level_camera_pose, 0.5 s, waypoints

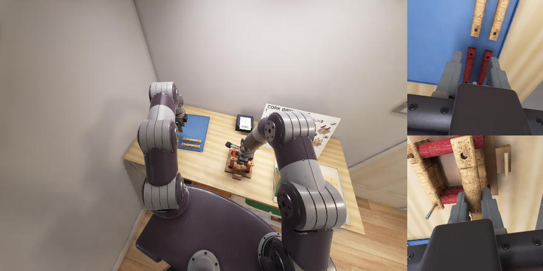R 206 753 357, 4 99 12, -29 12 -95, 21. L -142 743 585, 0 100 0, -18 0 -98, 38. Base. Head 26 55. Camera 894, 0 82 58, 100 0 0
R552688339504599512471512405021 L464686396500600500482500402038 B500500500 E500500

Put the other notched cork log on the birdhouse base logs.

R552690339504599513471513405019
